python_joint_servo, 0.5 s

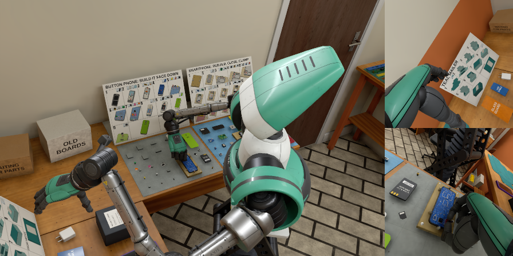R joints 2 57 -19 79 -90 93 60, 265 -398 842, -9 -2 -100, -47 88 3, 1, tips 18 34 106, 19 55 108, 7 44 66, -9 41 59, -21 41 53. L joints 63 41 -23 99 48 -106 25, 530 277 1293, 0 0 -100, -100 0 0, 96, tips 15 12 123, 21 -106 124, 4 -106 125, -13 -107 122, -28 -104 102. Torso joints 407. Base. Camera 237 854 2098, 0 -76 -64, -99 -9 11
right.servo_j([0.028, 0.989, -0.335, 1.378, -1.574, 1.616, 1.041])
right.gripper.move(0.001)
right.move_thumb(0.018, 0.034, 0.106)
right.move_index(0.019, 0.055, 0.108)
right.move_middle(0.007, 0.044, 0.066)
right.move_ring(-0.009, 0.041, 0.059)
right.move_little(-0.021, 0.041, 0.053)
left.servo_j([1.099, 0.719, -0.404, 1.735, 0.839, -1.846, 0.428])
left.gripper.move(0.096)
left.move_thumb(0.015, 0.012, 0.123)
left.move_index(0.021, -0.106, 0.124)
left.move_middle(0.004, -0.106, 0.125)
left.move_ring(-0.013, -0.107, 0.122)
left.move_little(-0.028, -0.104, 0.102)
torso.move(0.407)
base.move(0.000, 0.000, 0.000)

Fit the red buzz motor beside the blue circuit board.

right.servo_j([0.029, 0.985, -0.337, 1.367, -1.577, 1.608, 1.027])
right.gripper.move(0.000)
right.move_thumb(0.019, 0.038, 0.104)
right.move_index(0.020, 0.052, 0.106)
right.move_ring(-0.010, 0.041, 0.059)
left.servo_j([1.100, 0.718, -0.405, 1.734, 0.838, -1.845, 0.428])
